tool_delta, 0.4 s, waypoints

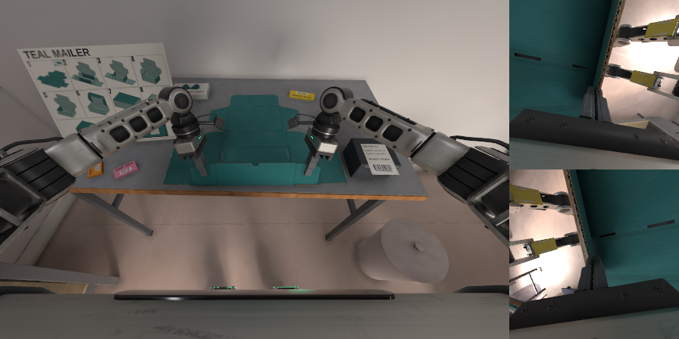R 160 469 311, -18 91 -37, -1 38 93, 2. L -153 467 309, 18 91 -37, 0 -38 -93, 2. Base. Head 0 56. Camera 520, 0 83 56, 100 0 0

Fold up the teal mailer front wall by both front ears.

R499500500500500500540 L499499502500499499540
